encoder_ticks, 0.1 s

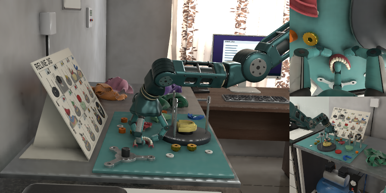R joints 7 46 47 -36 -74 -116, 636 -135 7, 0 0 -100, -38 92 0, 35, tips 0 -26 136, 22 13 136, -22 13 136. Torso joints 726. Base. Camera 984 862 400, -32 -92 -23, -95 32 3
2133,2575,2578,1644,1208,732,35,0,-26,136,22,13,136,-22,13,136,726,0,0,2048

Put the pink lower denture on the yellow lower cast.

2133,2574,2582,1645,1207,727,35,0,-26,136,23,13,136,-23,13,136,726,0,0,2048
